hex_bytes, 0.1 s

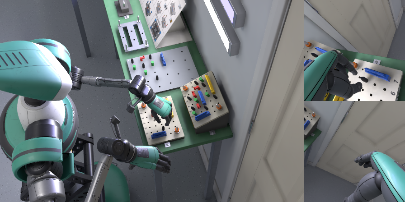R -69 1312 603, 0 100 0, 99 0 14, 96, tips 15 -12 123, 21 106 124, 4 106 125, -13 107 122, -28 104 102. L -25 1591 925, 5 100 -4, -90 6 44, 9, tips 15 -30 125, 15 -64 126, 7 -44 70, -10 -41 63, -21 -39 57. Base. Camera 1652, -4 84 55, 100 4 0

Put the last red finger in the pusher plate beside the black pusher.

80080080080080080000080080080080080080080080080080080080080080080074D8797E78087F0739EB38008008008008007F48008008008017FF80D80580E803800800800
